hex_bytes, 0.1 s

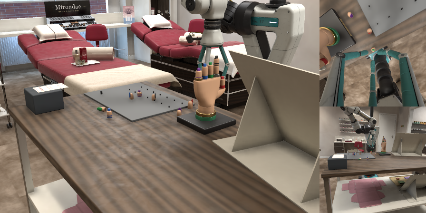R 182 340 1213, 0 100 0, 40 0 92, 33, tips 0 -23 199, 20 12 199, -20 12 200. Base. Camera 1285, -1 33 94, 100 2 0

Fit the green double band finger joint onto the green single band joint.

80580587B800800800CEE800800800800800800800800800800800800
